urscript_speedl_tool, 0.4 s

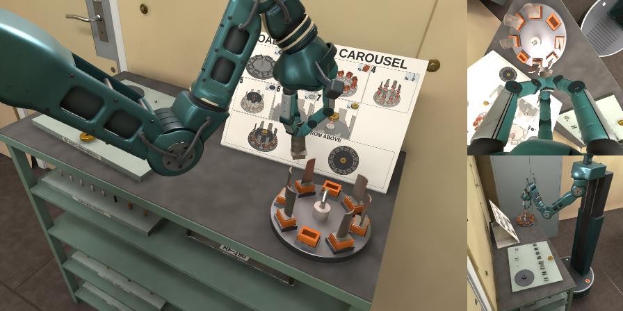R 131 317 517, 11 99 4, -97 10 23, 0, tips 0 -6 151, 7 4 151, -10 6 153. Base. Camera 523, 2 59 80, 100 -4 0

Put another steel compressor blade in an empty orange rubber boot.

speedl(in_tool([0.137, -0.113, 0.089, -0.15, 0.06, 0.69]), a=5)
rq_move(215)
set_thumb([-0.003, -0.002, 0.005])
set_index([0.000, 0.001, 0.002])
set_middle([0.000, 0.000, -0.003])
set_base([0.000, 0.000, 0.000])
